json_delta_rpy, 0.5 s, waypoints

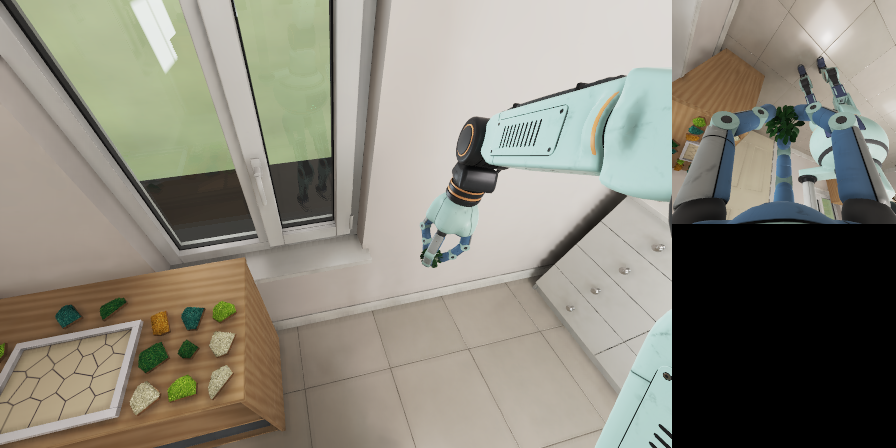R 430 117 1095, -15 7 -99, -79 -60 8, 26, tips 0 -19 147, 16 11 146, -22 13 146. Base. Head 15 48. Camera 44 230 1573, 65 17 -74, 26 -97 0

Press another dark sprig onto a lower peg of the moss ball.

{"arm": {"grip": 0.08, "thumb": {"thumb_x": -1.0, "thumb_y": 10.2, "thumb_z": -4.8}, "index": {"index_x": -2.5, "index_y": -1.6, "index_z": -1.0}, "middle": {"middle_x": 11.9, "middle_y": -11.9, "middle_z": -6.6}}, "base": {"forward": -16.1, "left": 0.0, "turn_left": 1.0}}
